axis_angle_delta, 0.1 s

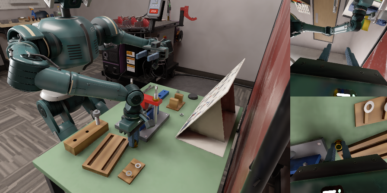R 507 -144 22, 0 0 -100, -1 -100 0, 20. L 426 49 298, 0 -100 0, 100 0 0, 46. Base. Camera 827 -572 522, -47 74 -49, 84 54 1

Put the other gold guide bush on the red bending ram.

right position: 0.0 0.0 0.8; rotation: 0.22 -0.78 -0.59 0.1; gripper: 0.0
base: 0.0 0.0 0.0
